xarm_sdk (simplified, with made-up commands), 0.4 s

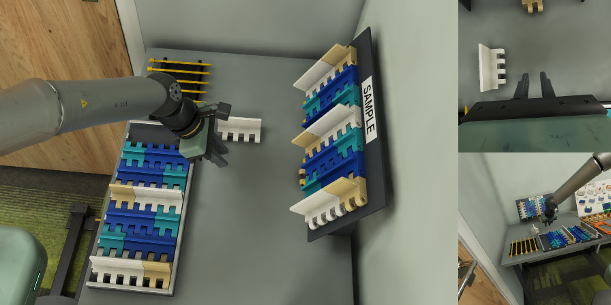R 503 383 879, 48 2 -88, 4 -100 0, 22. Base. Camera 570 -123 1695, -5 53 -84, 99 10 0
arm.set_servo_cartesian([503.0, 382.7, 878.8, -179.7, -28.7, 2.2])
arm.set_gripper_position(170)
base.move(0.0, 0.0, 0.0)

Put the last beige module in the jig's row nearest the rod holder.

arm.set_servo_cartesian([608.3, 377.0, 867.4, -179.8, -36.5, 4.1])
base.move(0.0, 0.2, 0.0)
